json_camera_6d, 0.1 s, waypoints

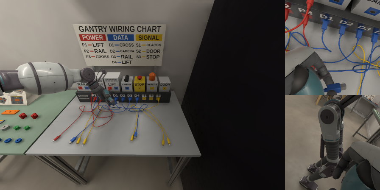R 471 611 178, 0 82 57, -100 -1 1, 12, tips 24 36 133, 26 81 136, 8 54 93. L -191 68 684, 71 70 -9, 23 -35 -91, 1, tips 25 -42 133, 27 -70 136, 9 -56 77. Base. Head 0 37. Camera 607, 0 -80 -60
{"right": {"position": [0.471, 0.611, 0.178], "rotation": [-0.018, 0.572, -0.820, -1.000, -0.012, 0.013], "gripper": 0.012, "thumb": [0.024, 0.036, 0.133], "index": [0.026, 0.081, 0.136], "middle": [0.008, 0.054, 0.093]}, "left": {"position": [-0.191, 0.068, 0.684], "rotation": [0.670, -0.620, 0.407, 0.231, -0.347, -0.909], "gripper": 0.001, "thumb": [0.025, -0.042, 0.133], "index": [0.027, -0.070, 0.136], "middle": [0.009, -0.056, 0.077]}, "base": [0.000, 0.000, 0.000], "head": [0.000, 0.647]}

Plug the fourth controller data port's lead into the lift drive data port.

{"right": {"position": [0.471, 0.611, 0.178], "rotation": [-0.018, 0.572, -0.820, -1.000, -0.012, 0.013], "gripper": 0.011, "thumb": [0.024, 0.035, 0.133], "index": [0.026, 0.079, 0.135], "middle": [0.008, 0.055, 0.093]}, "left": {"position": [-0.199, 0.051, 0.705], "rotation": [0.316, -0.693, 0.648, 0.266, -0.591, -0.762], "gripper": 0.000, "thumb": [0.027, -0.056, 0.126], "index": [0.030, -0.056, 0.127], "middle": [0.009, -0.056, 0.079]}, "base": [0.000, 0.000, 0.000], "head": [-0.003, 0.647]}
